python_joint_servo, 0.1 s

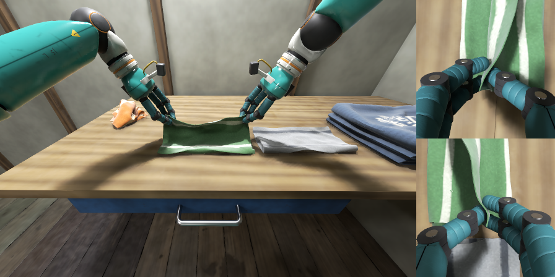R joints 115 36 -147 73 15 34 161, 580 -115 899, 14 47 -87, 99 0 16, 0, tips 0 -6 146, 12 5 148, -12 3 147. L joints 55 23 -13 71 -123 94 -156, 581 118 895, 13 -47 -87, -99 0 -15, 0, tips 0 8 147, 12 -4 148, -12 -4 148. Torso joints 487. Base. Head 0 32. Camera 198 0 1065, 85 0 -53, 0 -100 0
right.servo_j([2.002, 0.623, -2.558, 1.272, 0.265, 0.600, 2.810])
right.gripper.move(0.000)
right.move_thumb(0.000, -0.006, 0.146)
right.move_index(0.012, 0.005, 0.148)
right.move_middle(-0.012, 0.003, 0.147)
left.servo_j([0.956, 0.410, -0.225, 1.246, -2.153, 1.633, -2.714])
left.gripper.move(0.000)
left.move_thumb(0.000, 0.008, 0.147)
left.move_index(0.012, -0.004, 0.148)
left.move_middle(-0.012, -0.004, 0.148)
torso.move(0.487)
base.move(0.000, 0.000, 0.000)
head.move(-0.001, 0.560)

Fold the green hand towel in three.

right.servo_j([1.932, 0.572, -2.562, 1.138, 0.272, 0.682, 2.829])
right.move_thumb(0.000, 0.009, 0.139)
right.move_index(0.012, -0.010, 0.141)
right.move_middle(-0.012, -0.007, 0.142)
left.servo_j([0.995, 0.394, -0.246, 1.119, -2.151, 1.604, -2.761])
left.move_thumb(0.000, -0.008, 0.139)
left.move_index(0.012, 0.009, 0.142)
left.move_middle(-0.012, 0.009, 0.141)
